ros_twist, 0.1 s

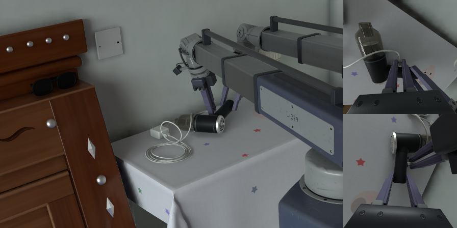R 778 -163 62, 11 32 -94, 91 34 22, 35. L 800 -108 56, 3 -26 -97, 49 -84 24, 10. Camera -533 888 678, 79 -50 -35, -56 -82 -10

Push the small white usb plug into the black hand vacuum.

right_twist: {linear: {x: 0.000, y: 0.000, z: 0.000}, angular: {x: 0.00, y: 0.00, z: 0.00}}
right_gripper: {position: 0.025}
left_twist: {linear: {x: 0.000, y: 0.000, z: 0.000}, angular: {x: 0.00, y: 0.00, z: 0.00}}
left_gripper: {position: 0.022}
